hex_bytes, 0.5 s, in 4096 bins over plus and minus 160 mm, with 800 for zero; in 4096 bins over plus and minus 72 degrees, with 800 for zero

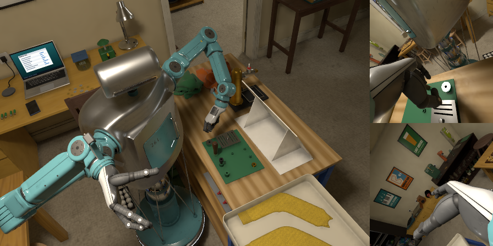R -145 581 318, 99 0 -16, -15 29 -94, 96, tips 15 -12 123, 21 106 124, 4 106 125. L 12 1110 969, -2 100 -1, 64 2 77, 18, tips 17 -24 106, 17 -70 107, 6 -44 74. Base. Camera 1223, -8 73 68, 99 11 0

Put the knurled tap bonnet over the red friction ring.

80080080080080080000080080080080080080080080080081B7199DF7F07FA852D07800800800800800800800800800800800800
